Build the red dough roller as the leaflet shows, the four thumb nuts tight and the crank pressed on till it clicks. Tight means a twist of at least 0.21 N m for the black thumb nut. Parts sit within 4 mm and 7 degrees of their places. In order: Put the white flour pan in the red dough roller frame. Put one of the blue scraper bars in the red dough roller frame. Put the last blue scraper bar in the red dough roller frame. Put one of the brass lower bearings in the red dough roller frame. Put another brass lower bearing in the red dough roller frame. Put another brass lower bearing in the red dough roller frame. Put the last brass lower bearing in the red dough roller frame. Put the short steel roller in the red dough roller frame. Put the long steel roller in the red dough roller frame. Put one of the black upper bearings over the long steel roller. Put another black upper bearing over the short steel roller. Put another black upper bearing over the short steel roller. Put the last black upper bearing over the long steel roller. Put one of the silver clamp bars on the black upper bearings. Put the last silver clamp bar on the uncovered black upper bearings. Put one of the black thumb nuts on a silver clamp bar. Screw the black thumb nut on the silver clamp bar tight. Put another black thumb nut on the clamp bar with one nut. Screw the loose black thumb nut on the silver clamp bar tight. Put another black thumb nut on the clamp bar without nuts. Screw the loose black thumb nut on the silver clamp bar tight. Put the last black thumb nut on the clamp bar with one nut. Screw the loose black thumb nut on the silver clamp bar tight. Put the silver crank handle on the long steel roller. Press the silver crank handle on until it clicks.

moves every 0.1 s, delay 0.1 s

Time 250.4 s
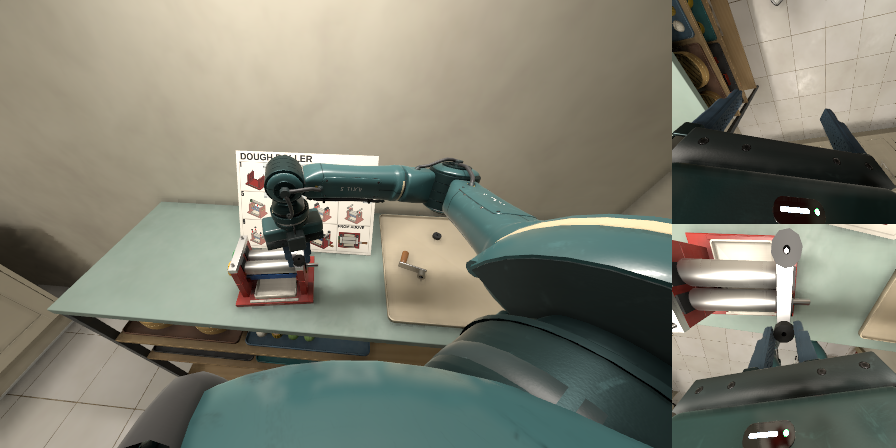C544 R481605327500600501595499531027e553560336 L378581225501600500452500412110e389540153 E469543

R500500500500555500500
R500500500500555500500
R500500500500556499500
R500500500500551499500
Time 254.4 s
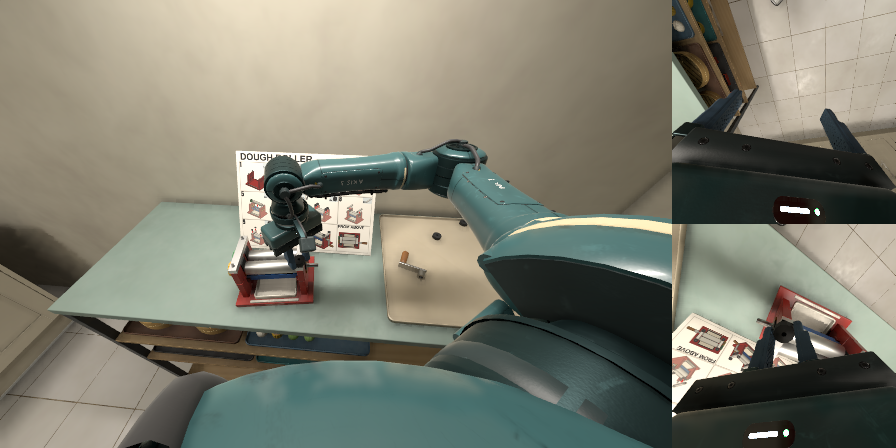C544 R477605328500600498419499442027e553551338 L378581225501600500452500412110e389540153 E469543

R500500500500556500500e500500500
R500500500501555500500
R500500500501555500500
R500500500500555500500
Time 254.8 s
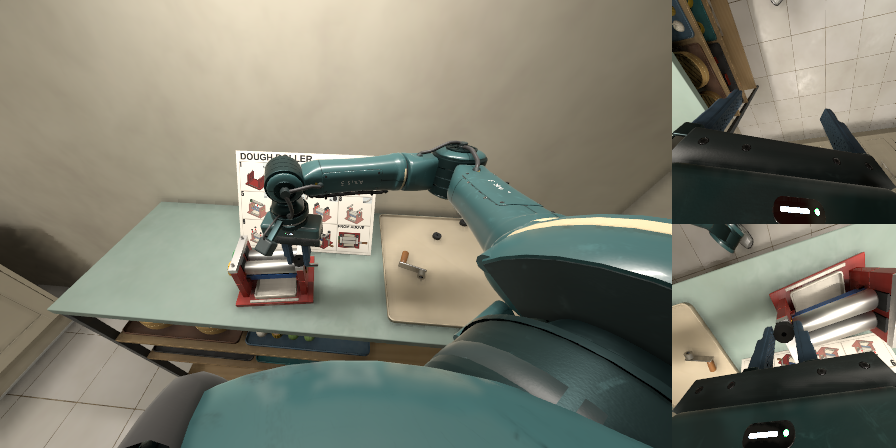C544 R478605329499600499401499511027e553552338 L378581225501600500452500412110e389540153 E469543

R500500500500555500500
R500500500500556500500
R500500500500555500500
R500500500500555500500
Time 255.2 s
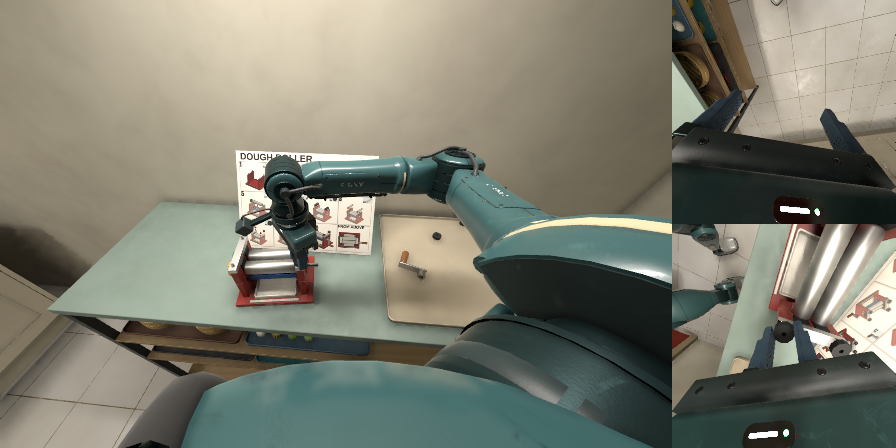C544 R479605329499600500450499587027e553554337 L378581225501600500452500412110e389540153 E469543

R500500500500555500500
R500500500500555500500
R500500500500554500500
R500500500500547500500
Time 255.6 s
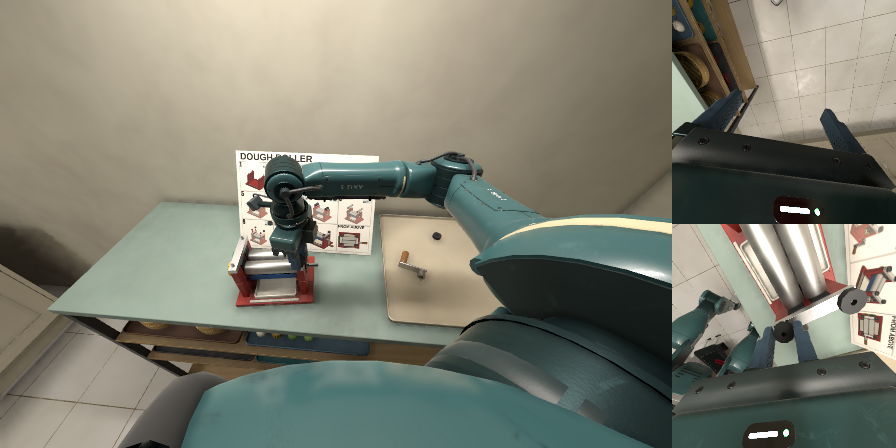C544 R481605328499600501530499595027e553557337 L378581225501600500452500412110e389540153 E469543

R500500499500538499500
R500500499500526499500
R500500499500517500500
R500500500500494500500
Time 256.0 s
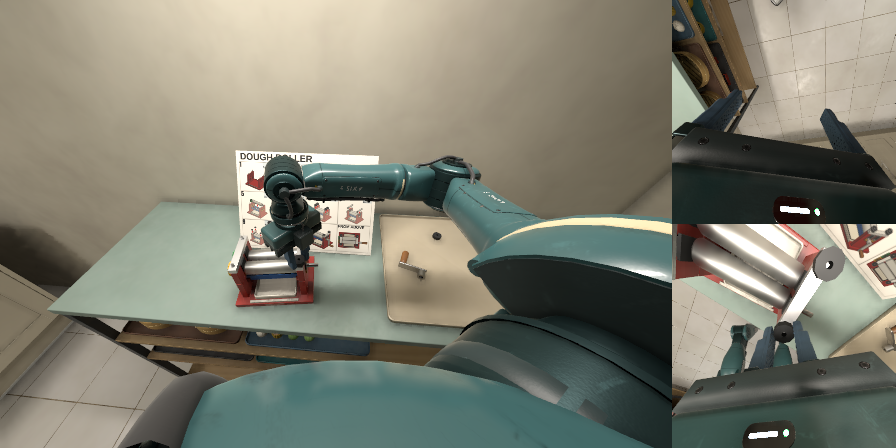C544 R481605327500600501572499570026e553559336 L378581225501600500452500412110e389540153 E469543

hold
hold
hold
hold
R500500500500509500500
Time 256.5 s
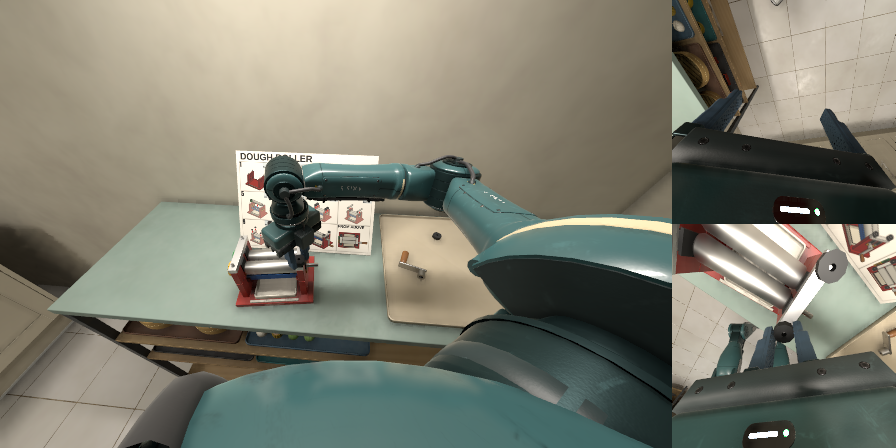C544 R481605328500600501567499575026e553559337 L378581225501600500452500412110e389540153 E469543

R500500500500520500500
R500500500500526500500
R500500500500525500500
R500500500500516500500
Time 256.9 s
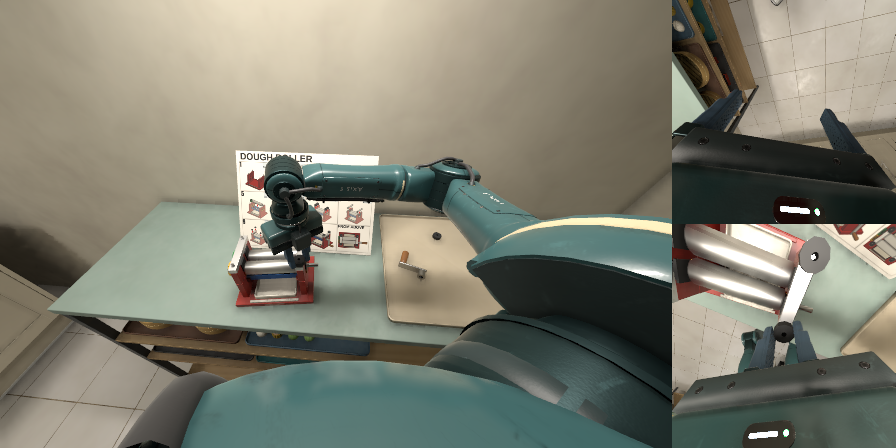C544 R481605327500600501582499558026e553559336 L378581225501600500452500412110e389540153 E469543

R500500500500507500500
hold
hold
R499500500500502500514
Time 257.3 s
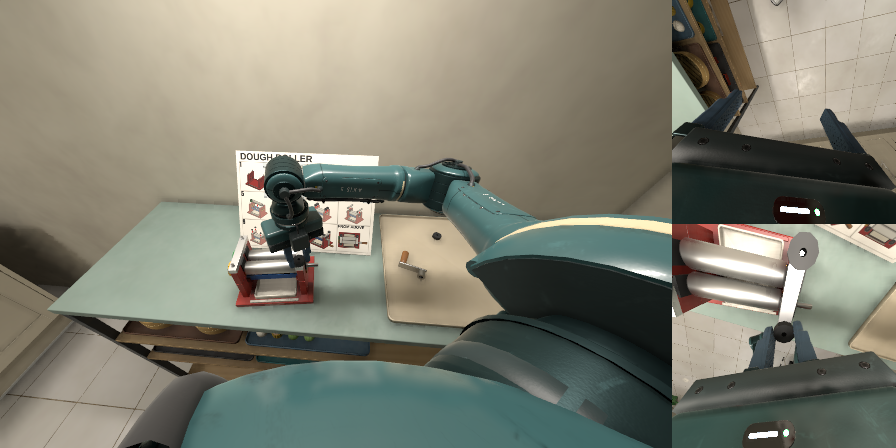C544 R481605327500600501589499546027e553560336 L378581225501600500452500412110e389540153 E469543

R499500500500502500511
R500500500
R500500500500500500500
R501493501
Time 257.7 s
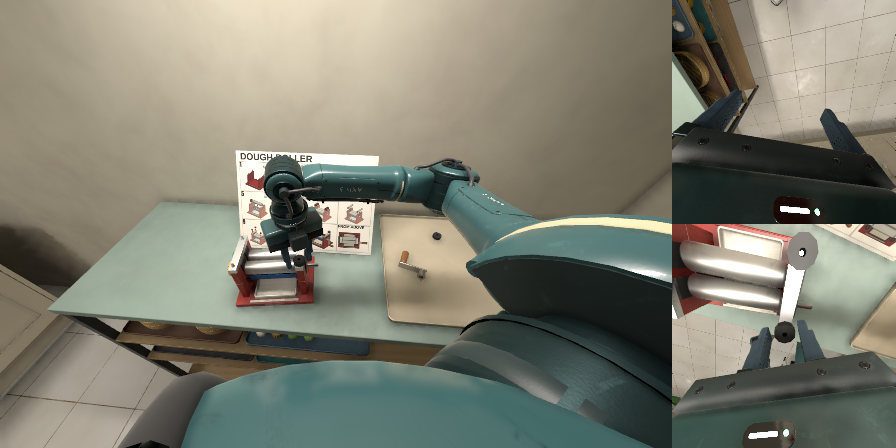C544 R481605327500600501589499545038e553560336 L378581225501600500452500412110e389540153 E469543

R503480502500499500500
R515478508500493500500
R536489517500484500505
R550501524500478500500
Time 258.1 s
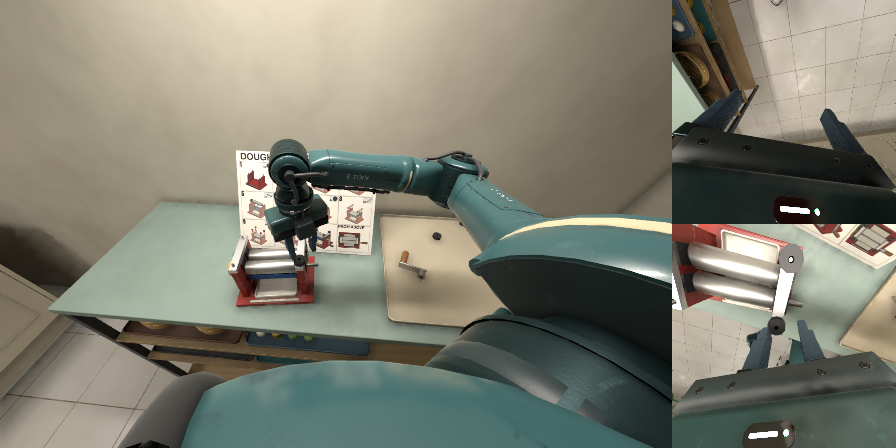C544 R486598330500600501585499552038e555557337 L378581225501600500452500412110e389540153 E469543

R553509527500476500500
R553513527500475500497
R554514526500475499500
R555514526500475499500
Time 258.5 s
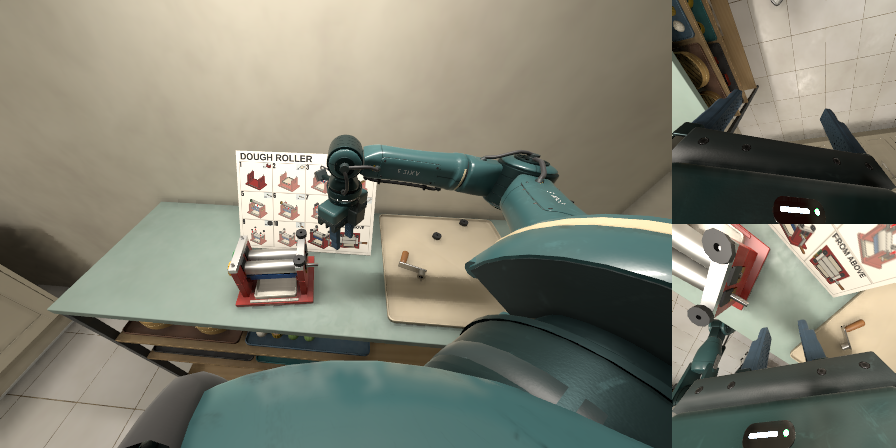C544 R506602341499600501565499576039e578554331 L378581225501600500452500412110e389540153 E469543

R555514527500475500500
R555514527500475500500
R555513527500475500500
R555514527500476500500
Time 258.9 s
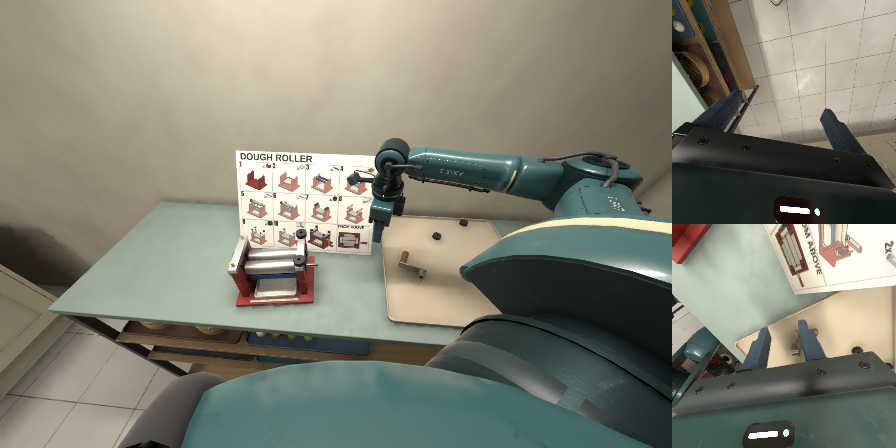C544 R530608353499600501532499595040e596549320 L378581225501600500452500412110e389540153 E469543

R554515527500476500500
R553516527501475500500
R552516526501475499500
R552515525500475499500
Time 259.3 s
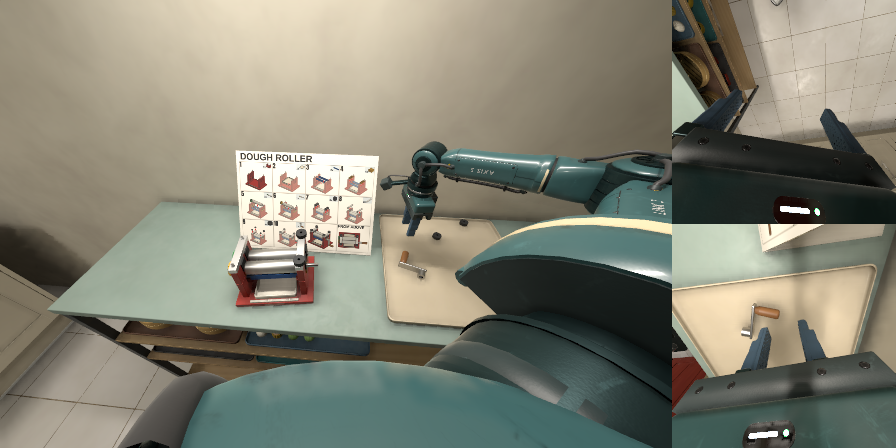C544 R556615367499600501491499600040e605545312 L378581225501600500452500412110e389540153 E469543

R552513526500475500500
R549515525500477500500
R543519521501479500500
R532521516501484500500
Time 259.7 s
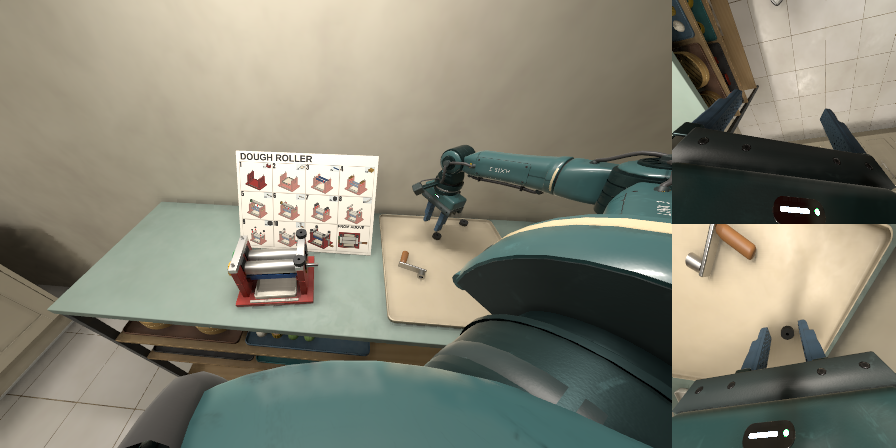C544 R575621377499600500461500592040e607545311 L378581225501600500452500412110e389540153 E469543

R518518509500491499500
R507512504
R501506502
hold
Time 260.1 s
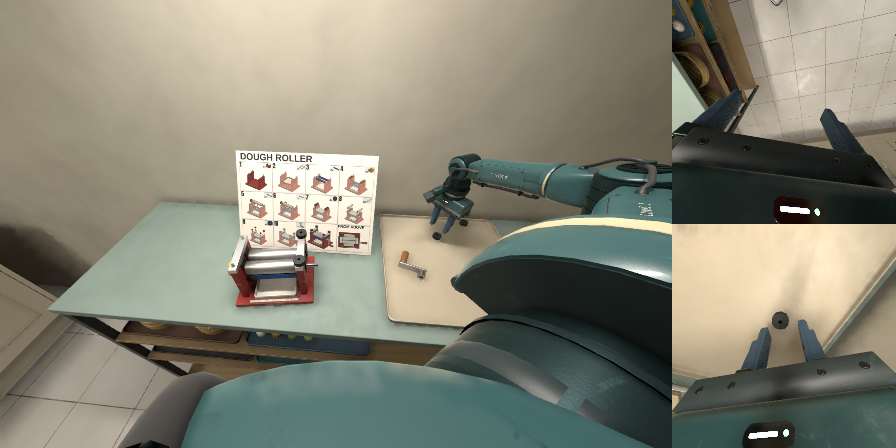C544 R585629382499600500447500585040e605548312 L378581225501600500452500412110e389540153 E469543

hold
hold
R502501496500502500500
R503504494501503501500
R503511496
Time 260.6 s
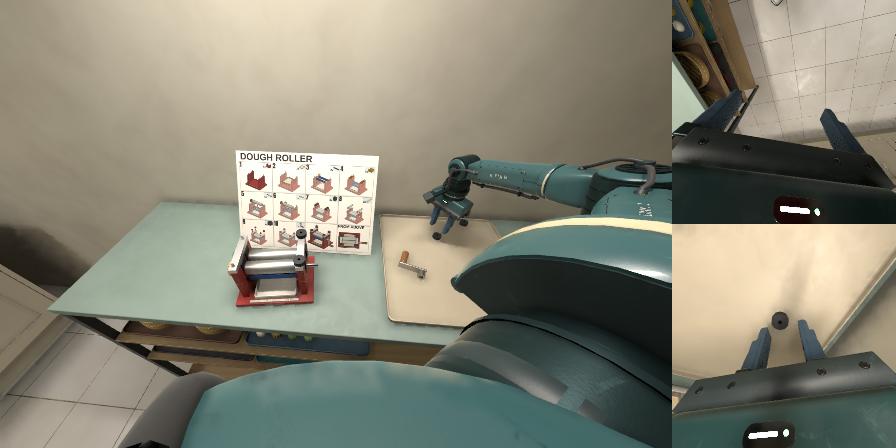C544 R585629381499600500448500585040e605547312 L378581225501600500452500412110e389540153 E469543

R500517499500501500500
R499519500
R500516501
R500509500
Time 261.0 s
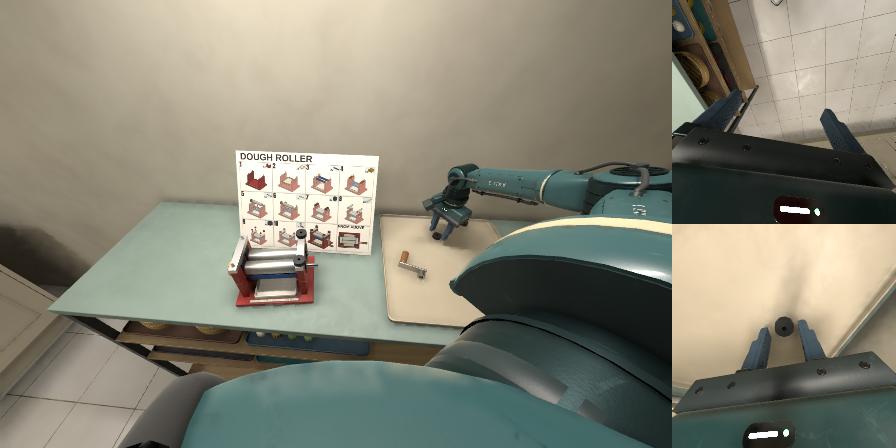C544 R585635380499600500450499587040e604549312 L378581225501600500452500412110e389540153 E469543

hold
hold
R500499500500500500461
hold
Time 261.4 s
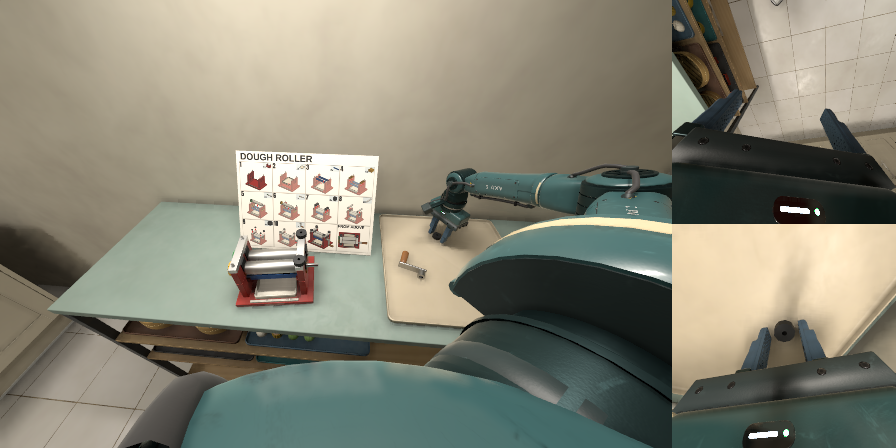C544 R585638380499600501450499586040e604550313 L378581225501600500452500412110e389540153 E469543

hold
hold
hold
hold
R500486500
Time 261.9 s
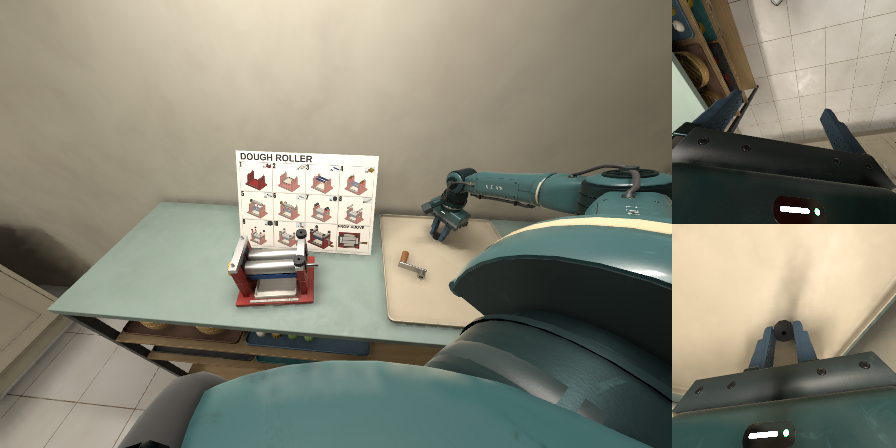C544 R585638380499600500450499586026e604550313 L378581225501600500452500412110e389540153 E469543

R499470500
R493456498500498500500
R484450495500496500500
R468456492500492500500
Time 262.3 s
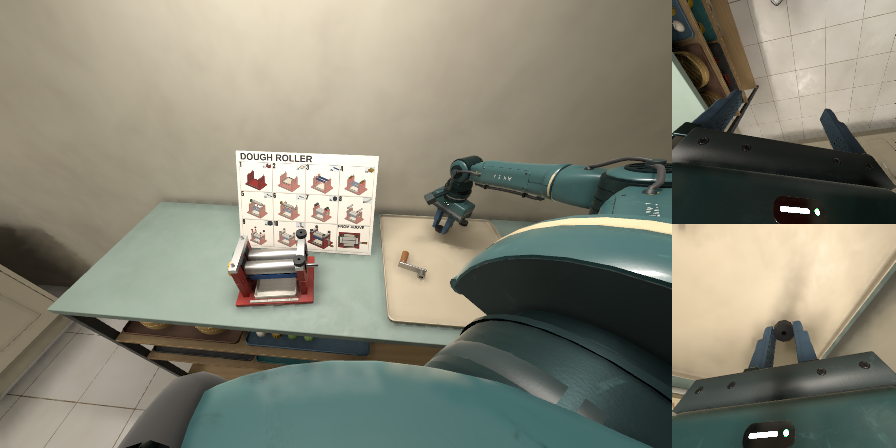C544 R585629380499600501450499586026e607546311 L378581225501600500452500412110e389540153 E469543

R454466490499487500500
R445476489499485500500
R441483489499484500500e487504516
R440487489500483500500
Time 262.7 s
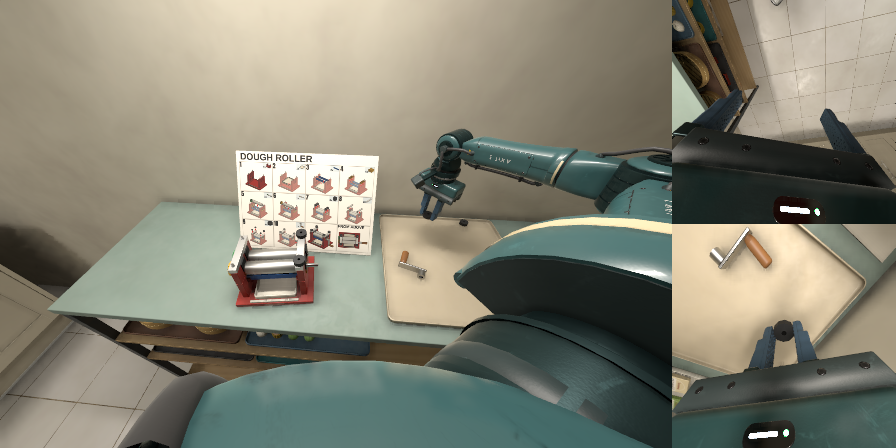C544 R566610376499600500435499576026e606544311 L378581225501600500452500412110e389540153 E469543

R440490488500484500500
R441493486500484501500
R441493487500484501500
R441492488500484500500
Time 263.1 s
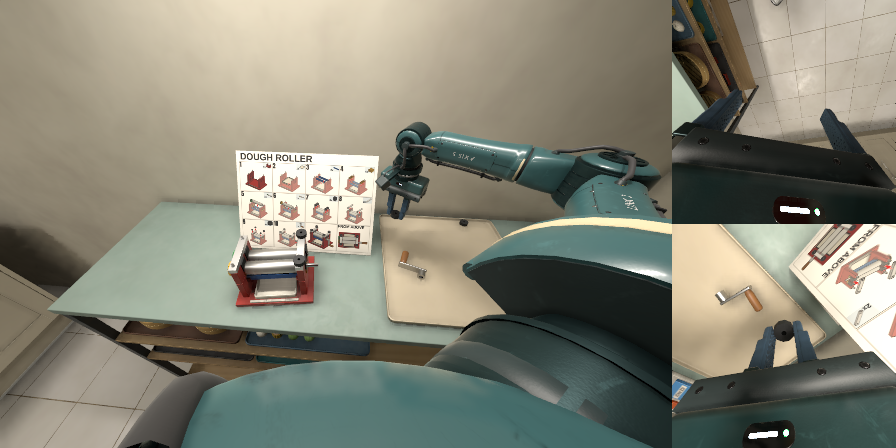C544 R539605370499600500418499558026e597547320 L378581225501600500452500412110e389540153 E469543

R441491487500483500500
R440491487500483500500
R438492487500484500500
R438493486499484500500
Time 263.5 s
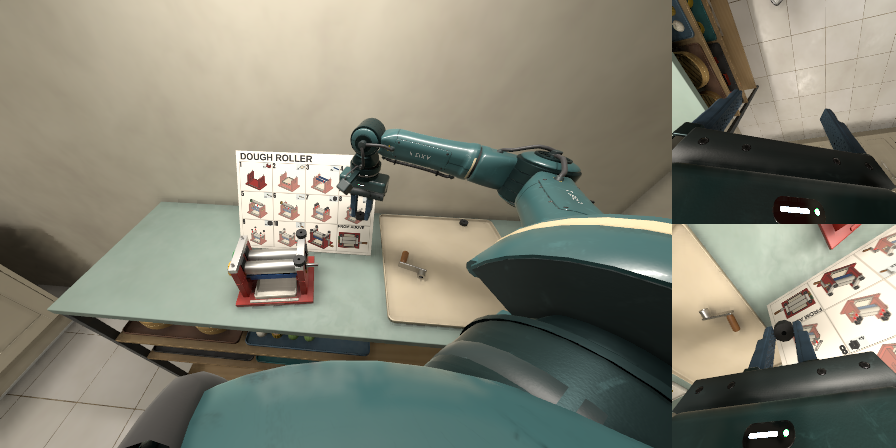C544 R516602365499600500408499538026e581552330 L378581225501600500452500412110e389540153 E469543

R439493486500484501500
R440493485500484501500
R440492486500483500500
R440492487500483500500
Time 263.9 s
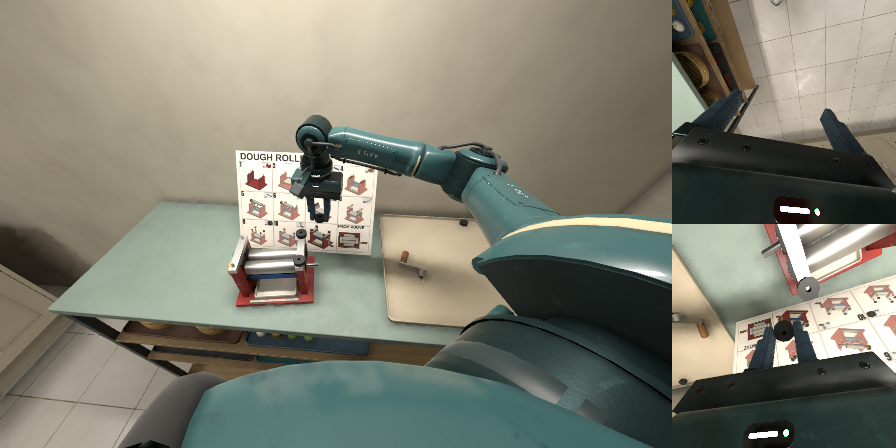C544 R485598358499600499401499511026e558553337 L378581225501600500452500412110e389540153 E469543

R440492487500484501500
R440491488501484501500
R441492489501484501500
R446499490500485500500
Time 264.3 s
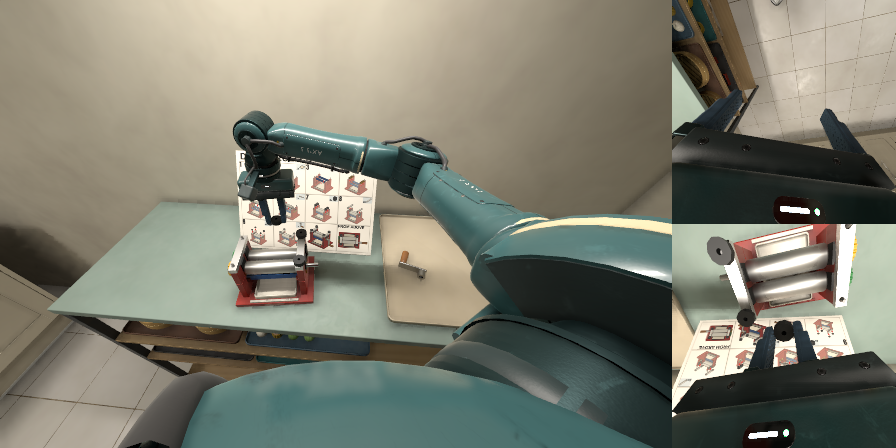C544 R458595352499600499401499486026e533551337 L378581225500600500452500412110e389540153 E469543

R454507492500488500500
R472514495501493501500
R490516498501497501500
R499511500
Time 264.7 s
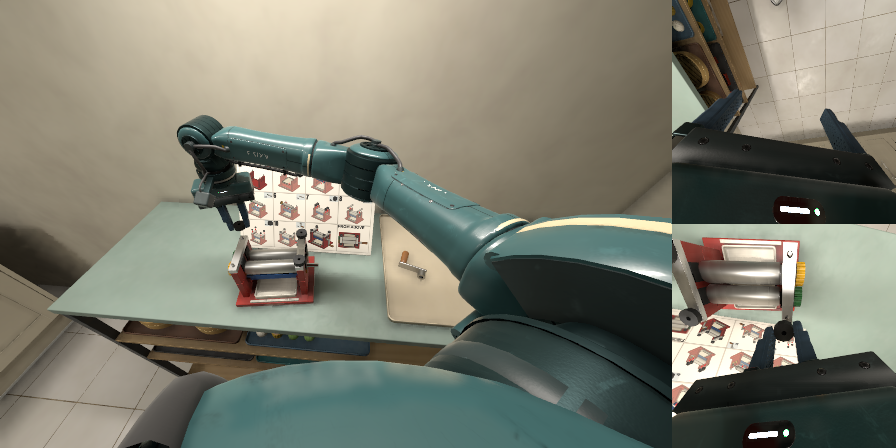C544 R439596348500600498405500469026e514549331 L378581225501600500452500412110e389540153 E469543

hold
hold
hold
hold
R501503500
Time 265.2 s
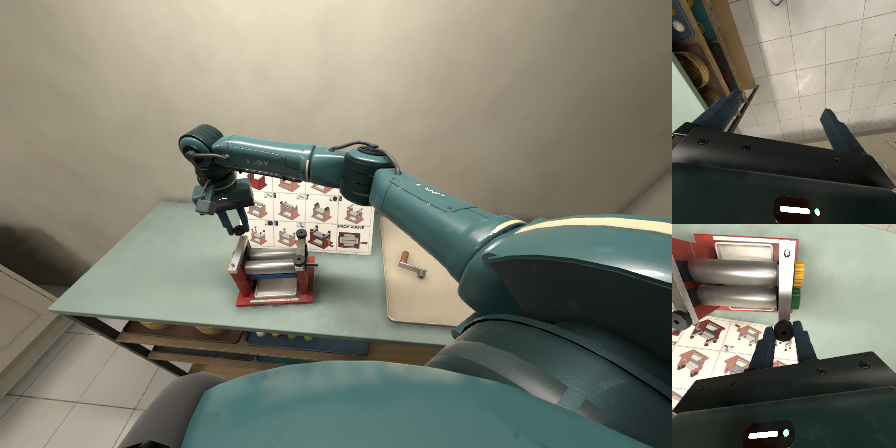C544 R438599348499600499405499468026e513550331 L378581225501600500452500412110e389540153 E469543

R500505499
R499505499
R499505500
R499505500
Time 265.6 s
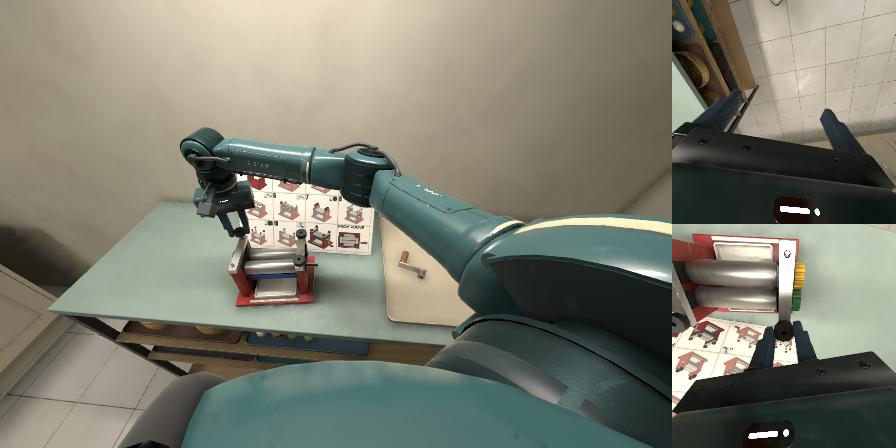C544 R438601348499600499405499468026e513551331 L378581225501600500452500412110e389540153 E469543

R500504500
R500504500
R500505500
R500503500
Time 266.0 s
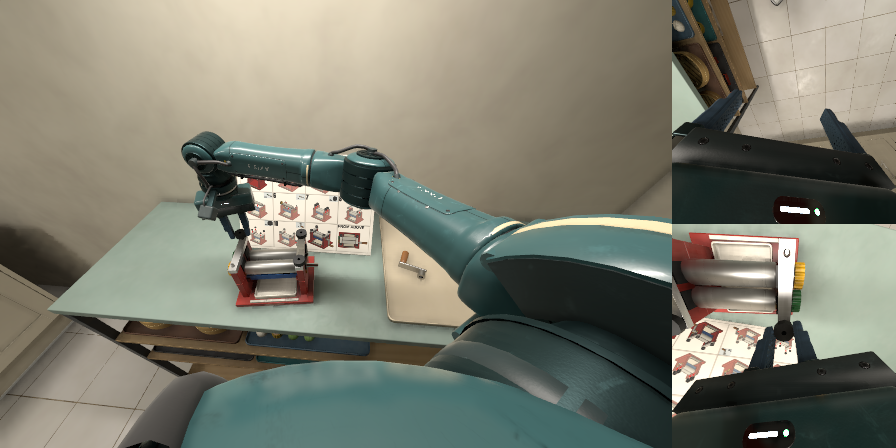C544 R438603348499600499405499468026e513552331 L378581225501600500452500412110e389540153 E469543

hold
hold
R500502499499522500500
R500502499499545500500
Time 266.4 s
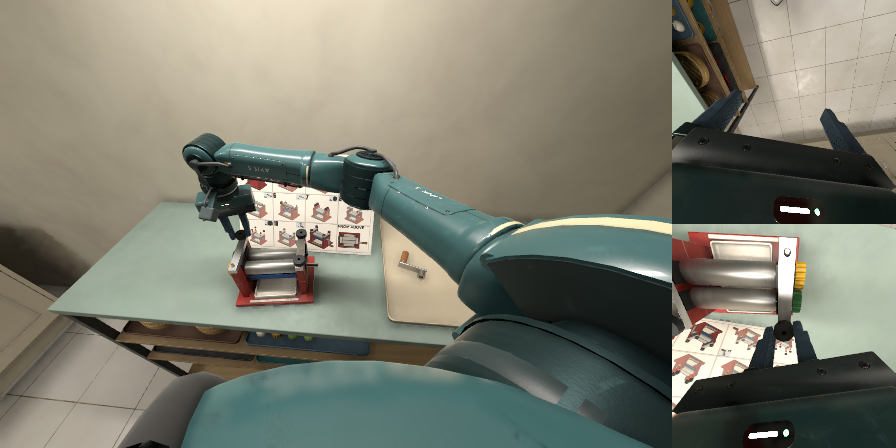C544 R438603348500600499405499468026e513552331 L378581225501600500452500412110e389540153 E469543

R500502499499553500500
R500502499499553500500
R500503499500554500500
R499503500500554500500
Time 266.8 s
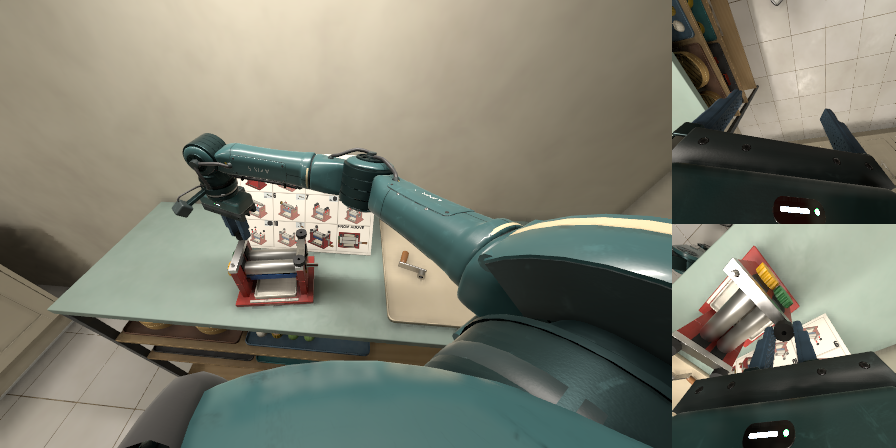C544 R439604349499600499412499547026e513553330 L378581225501600500452500412110e389540153 E469543

R499503500499554500500
R499503500499554500500
R499503500500554500500
R499503500500554500500
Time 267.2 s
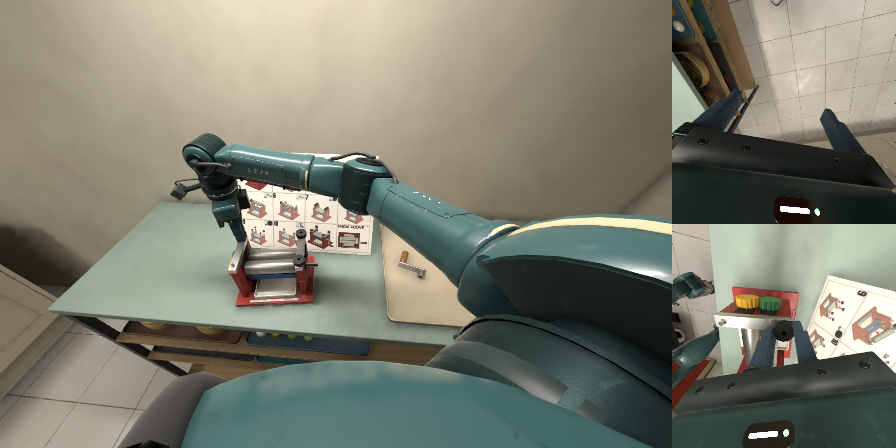C544 R440604349499600500464499593026e512554330 L378581225501600500452500412110e389540153 E469543

R499503500499553500500e499509497
R499503500500553500500
R499503500500554500500
R499503500500554500500
